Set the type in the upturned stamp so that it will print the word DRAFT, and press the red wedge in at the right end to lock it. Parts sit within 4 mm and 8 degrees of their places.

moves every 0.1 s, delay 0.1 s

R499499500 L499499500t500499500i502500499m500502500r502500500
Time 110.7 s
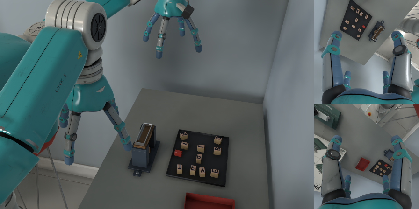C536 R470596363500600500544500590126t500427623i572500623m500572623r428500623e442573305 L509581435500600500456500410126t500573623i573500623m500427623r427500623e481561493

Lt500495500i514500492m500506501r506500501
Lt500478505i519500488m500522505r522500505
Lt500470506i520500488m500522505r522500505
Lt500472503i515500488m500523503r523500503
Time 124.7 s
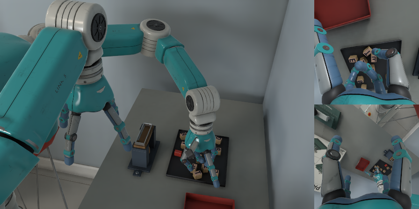C536 R470596363500600500544500590126t500427623i572500623m500572623r428500623e442573305 L530664408503599490406500465036t500524623i599500606m500475623r517500587e497596476

L499514499500500499500
L499511500
L500506500
hold
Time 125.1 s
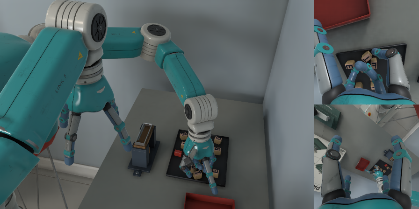C536 R470596363500600500544500590126t500427623i572500623m500572623r428500623e442573305 L530670407504599490406500465036t500524623i599500606m500475623r517500587e497599475

hold
hold
Lt500491501m500510500
hold
Lt500492500
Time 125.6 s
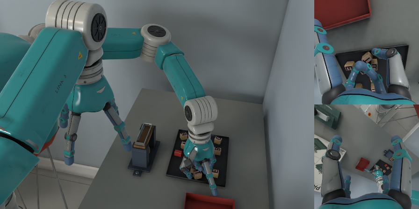C536 R470596363500600500544500590126t500427623i572500623m500572623r428500623e442573305 L530671407504599490406500465033t500523623i599500606m500477623r517500587e497599475

hold
Lt500497499m500503499
Lt500496499m500505499
Lt500495498m500506498
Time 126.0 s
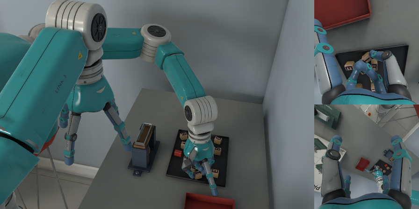C536 R470596363500600500544500590126t500427623i572500623m500572623r428500623e442573305 L530671407504599490406500465020t500516624i599500606m500483624r517500587e497599475

Lt500495498m500508497
Lm500509496
Lt500495497m500510495
hold
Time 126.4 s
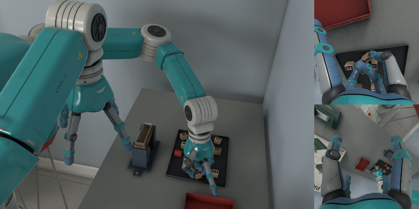C536 R470596363500600500544500590126t500427623i572500623m500572623r428500623e442573305 L530671407504599490406500465018t500515623i599500606m500484624r517500587e497599475

hold
L499494500
L499487501
L497477502
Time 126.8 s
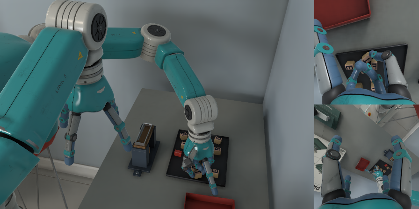C536 R470596363500600500544500590126t500427623i572500623m500572623r428500623e442573305 L530670407504599490406500465018t500516623i599500606m500485623r517500587e497599475

L494468504500501500500
L486460511500503500500
L478456519500506500500
L470460526501511500500
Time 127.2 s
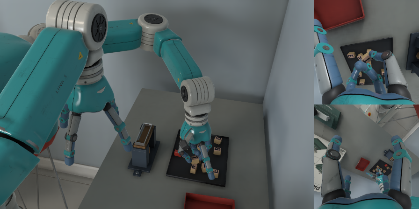C536 R470596363500600500544500590126t500427623i572500623m500572623r428500623e442573305 L526655410504599490405500468018t500516623i599500606m500485623r517500587e495592480

L464467531501516500500
L460474533501518501500
L458480534501518501500
L458486533500518501500
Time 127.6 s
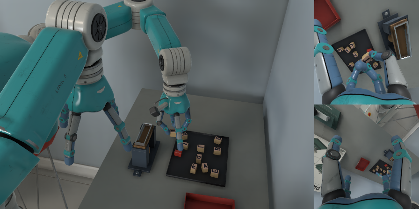C536 R470596363500600500544500590126t500427623i572500623m500572623r428500623e442573305 L510642424502600491400501491018t500516623i599500606m500485623r517500587e485580494

L460491531500518501500
L467497526501516500500
L475503520501513500500
L485506513500509501500
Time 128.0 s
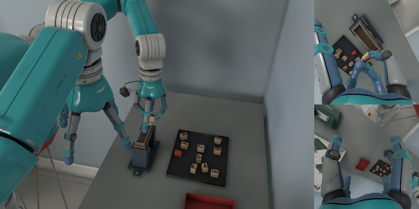C536 R470596364500600500544500590126t500427623i572500623m500572623r428500623e442573305 L494640436500600491401501516018t500516623i599500606m500485623r517500587e470570506

L493506507500505501500
hold
L499499500500501500500
hold
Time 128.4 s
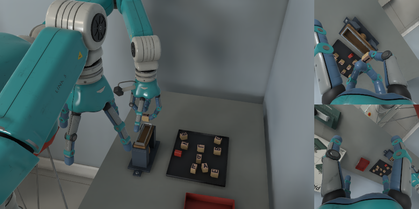C536 R470596363500600500544500590126t500427623i572500623m500572623r428500623e442573305 L491642439498600491403500523018t500516623i599500606m500485623r517500587e466568508

hold
L500499500
L500501500
L499503499
L499504499
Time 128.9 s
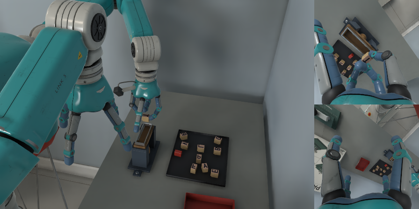C536 R470596363500600500544500590126t500427623i572500623m500572623r428500623e442573305 L491643439498600491403500524018t500516623i599500606m500485623r517500587e467568508

L499504500
L500504500
L500504500
L500504501
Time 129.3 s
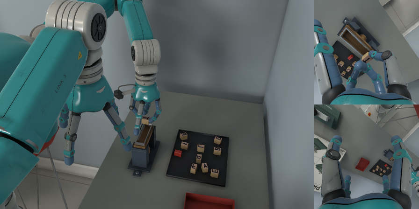C536 R470596363500600500544500590126t500427623i572500623m500572623r428500623e442573305 L491645439498600491403500524018t500516623i599500606m500485623r517500587e468569508

L500504501
L501503501
L502502501
L501502500
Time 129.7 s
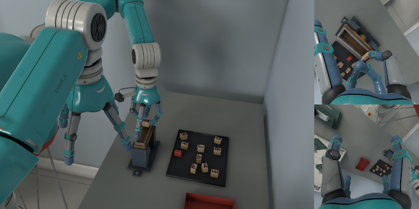C536 R470596363500600500544500590126t500427623i572500623m500572623r428500623e442573305 L492648439498600491403500523018t500516623i599500606m500485623r517500587e469571507

L500502500
L499502501
L499501501
hold
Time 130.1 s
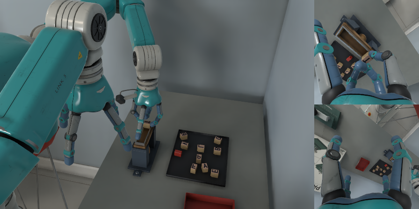C536 R470596363500600500544500590126t500427623i572500623m500572623r428500623e442573305 L492649439498600491403500523018t500516623i599500606m500485623r517500587e469571507

hold
Lt500508500m500492500
Lt500514499m500490499
Lt500517498
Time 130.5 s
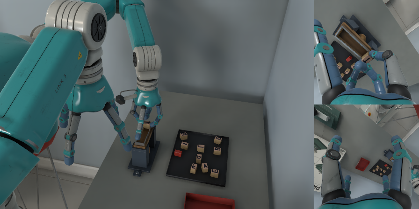C536 R470596363500600500544500590126t500427623i572500623m500572623r428500623e442573305 L492650439498600491403500523023t500519623i599500606m500483623r517500587e469571507

Lt500506500m500493500
Lt500497501m500499501
Lt500493502
Lt500495501
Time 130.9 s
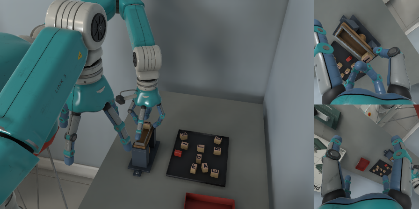C536 R470596363500600500544500590126t500427623i572500623m500572623r428500623e442573305 L492650439498600491403500523039t500527623i599500606m500475623r517500587e469571507

hold
Lt500499500m500501500
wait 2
L499495500
L500490499
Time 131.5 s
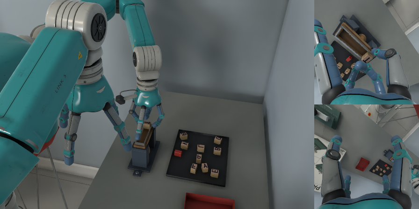C536 R470596363500600500544500590126t500427623i572500623m500572623r428500623e442573305 L492650439498600491403500523033t500524623i599500606m500477623r517500587e469571507

L506485495
L514484490500499500500
L525489482501493500500e522512487
L535495476501486501500e532518477
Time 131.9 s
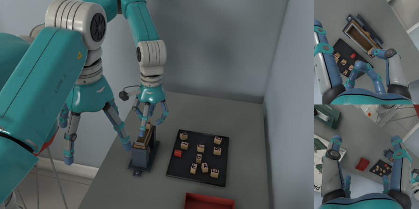C536 R470596364500600500544500590126t500427623i572500623m500572623r428500623e442573305 L496644436498600491402500522033t500524623i599500606m500477623r517500587e471572506

R500499500 L538501473502473502500e534520473
L538505473503461502500
L536509474503457501500
L534513475503456501500
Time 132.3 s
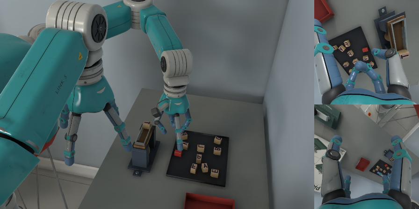C536 R470596363500600500544500590126t500427623i572500623m500572623r428500623e442573305 L513646424499600494403497476033t500523623i599500606m500477623r517500587e485580495

L530519478503455501500
L525522481503456500500
L517523487502461499500
L509521492502468499500
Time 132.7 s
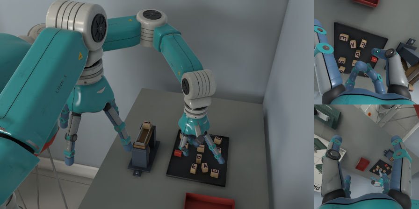C536 R470596363500600500544500590126t500427623i572500623m500572623r428500623e442573305 L526655415499600499438498421033t500523623i599500606m500477623r517500587e495589481

L504515497501478499500
L501508499500487499500
L499503500500494500500
hold
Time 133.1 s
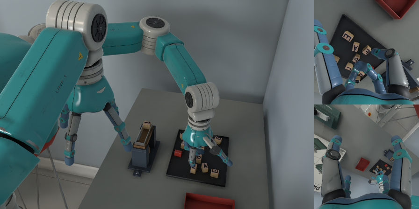C536 R470596363500600500544500590126t500427623i572500623m500572623r428500623e442573305 L528662413500600500464500407033t500523623i599500606m500477623r517500587e496594477

hold
hold
L500501501
L500504502
L499509502
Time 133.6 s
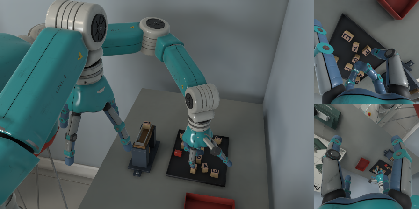C536 R470596363500600500544500590126t500427623i572500623m500572623r428500623e442573305 L528663413500600500465500406033t500523623i599500606m500477623r517500587e496594477

L499512502
L499512501
L500510500
L500507500
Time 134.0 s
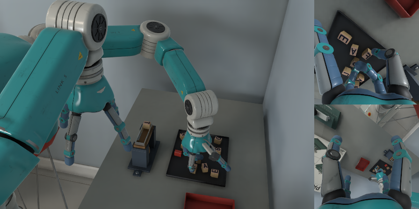C536 R470596363500600500544500590126t500427623i572500623m500572623r428500623e442573305 L528668414500600500465500406033t500523623i599500606m500477623r517500587e496597477

L499504500
L499501500
hold
L500498500
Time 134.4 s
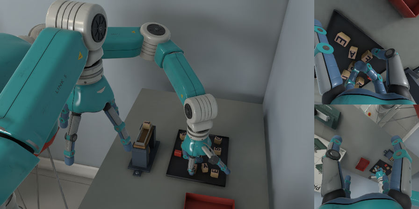C536 R470596363500600500544500590126t500427623i572500623m500572623r428500623e442573305 L528671414500600500465500406033t500523623i599500606m500477623r517500587e496599476

hold
hold
hold
Lt500491500m500508500
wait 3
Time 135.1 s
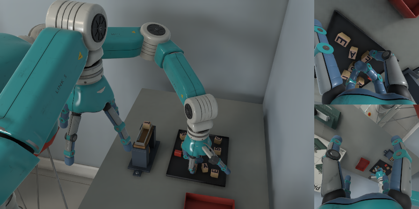C536 R470596363500600500544500590126t500427623i572500623m500572623r428500623e442573305 L528671414500600500465500406021t500516624i599500606m500482624r517500587e496599476

Lm500504499
Lt500498499m500506498
Lt500497498m500508497
Lt500496497m500509497
Lt500495497m500510496
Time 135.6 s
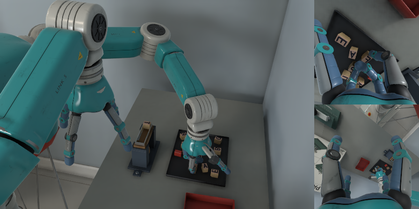C536 R470596363500600500544500590126t500427623i572500623m500572623r428500623e442573305 L528671414500600500465500406018t500516623i599500606m500484624r517500587e496599476

Lt500494497
hold
hold
L499493500
L499488500
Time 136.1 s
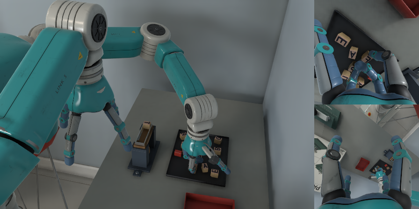C536 R470596363500600500544500590126t500427623i572500623m500572623r428500623e442573305 L528671414500600500465500406018t500516623i599500606m500485624r517500587e496599476

L498479500
L495470502500499500500
L488462507500493500500
L479458512500484500500e491474519
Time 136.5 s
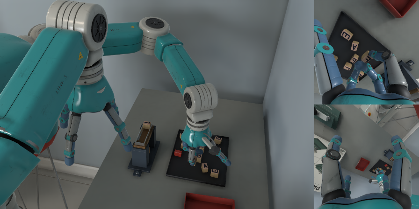C536 R470596363500600500544500590126t500427623i572500623m500572623r428500623e442573305 L527661414500600500467500406018t500516623i599500606m500485624r517500587e496594478

L471461516500468500500e487473524
L465467519500454500500e483476526
L460475522500448501500e479480529
L459479523500447501500e477479527
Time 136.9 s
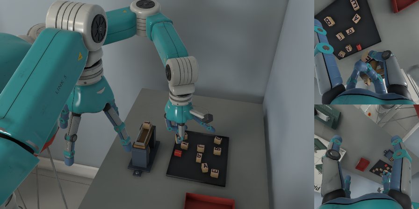C536 R470596363500600500544500590126t500427623i572500623m500572623r428500623e442573305 L514645422501600500520500402018t500516623i599500606m500485624r517500587e490584488

L458486524500447501500e474479527
L461490523500448500500
L468497521501454501500
L475502516500462501500
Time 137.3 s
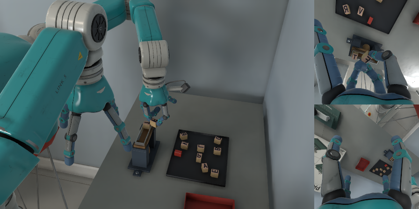C536 R470596364500600500544500590126t500427623i572500623m500572623r428500623e442573305 L496640432501600500583499444018t500516623i599500606m500485624r517500587e479574500

L485505509500474501500
L493506504500484500500
L498504502500492500500
hold
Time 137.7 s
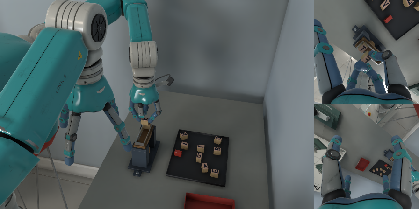C536 R470596363500600500544500590126t500427623i572500623m500572623r428500623e442573305 L491643435500600500597500476018t500516623i599500606m500485624r517500587e474572504

hold
L499498500
hold
L499500499
L499502499500501500500
L499503499
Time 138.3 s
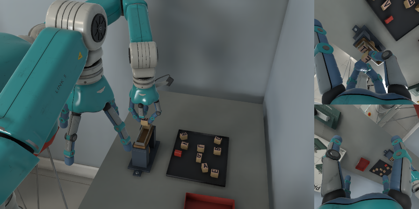C536 R470596364500600500544500590126t500427623i572500623m500572623r428500623e442573305 L491644435500600500597500477018t500516623i599500606m500485624r517500587e474572504

L499504499
L499504500
L500504500
L500504500
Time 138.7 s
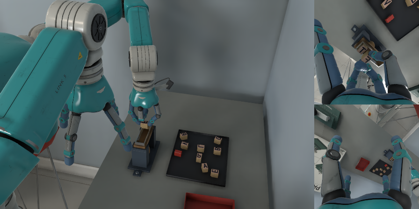C536 R470596363500600500544500590126t500427623i572500623m500572623r428500623e442573305 L491646435500600500597500476018t500516623i599500606m500485624r517500587e475574503

L501503500
L502503500
L501503501
L500502501
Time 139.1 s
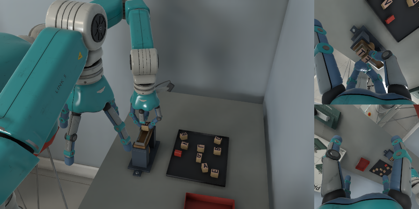C536 R470596363500600500544500590126t500427623i572500623m500572623r428500623e442573305 L491648435500600500597500476018t500516623i599500606m500485624r517500587e476575503

L500501501
L499501501
hold
hold
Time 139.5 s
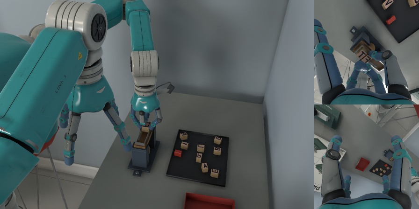C536 R470596363500600500544500590126t500427623i572500623m500572623r428500623e442573305 L491650435500600500597500476018t500516623i599500606m500485624r517500587e476576503

hold
L500498501t500511500m500490500
Lt500516499m500491499
Lt500516498m500491499
Lt500504500m500494500
